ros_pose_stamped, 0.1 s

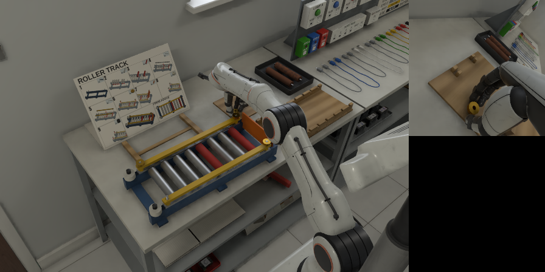R 818 -290 32, 0 1 -100, 26 -97 0, 28, tips 21 42 176, 34 91 178, 9 92 178, -14 57 94, -30 56 84. Base. Camera -126 562 1106, 58 -42 -70, -59 -81 0
pose: {position: {x: 0.8177, y: -0.2900, z: 0.0316}, orientation: {x: -0.991, y: -0.132, z: -0.001, w: 0.002}}
gripper: {position: 0.0284}
thumb: {thumb_x: 0.0213, thumb_y: 0.0418, thumb_z: 0.1764}
index: {index_x: 0.0336, index_y: 0.0914, index_z: 0.1778}
middle: {middle_x: 0.0088, middle_y: 0.0916, middle_z: 0.1780}
ring: {ring_x: -0.0142, ring_y: 0.0571, ring_z: 0.0935}
little: {little_x: -0.0304, little_y: 0.0555, little_z: 0.0842}
base: {forward: 0.0000, left: 0.0000, turn_left: 0.000}

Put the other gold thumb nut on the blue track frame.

pose: {position: {x: 0.8149, y: -0.2806, z: 0.0307}, orientation: {x: -0.991, y: -0.132, z: -0.004, w: -0.010}}
gripper: {position: 0.0281}
thumb: {thumb_x: 0.0213, thumb_y: 0.0422, thumb_z: 0.1757}
index: {index_x: 0.0337, index_y: 0.0909, index_z: 0.1778}
middle: {middle_x: 0.0088, middle_y: 0.0914, middle_z: 0.1775}
ring: {ring_x: -0.0143, ring_y: 0.0570, ring_z: 0.0935}
little: {little_x: -0.0299, little_y: 0.0551, little_z: 0.0844}
base: {forward: 0.0000, left: -0.0001, turn_left: 0.000}
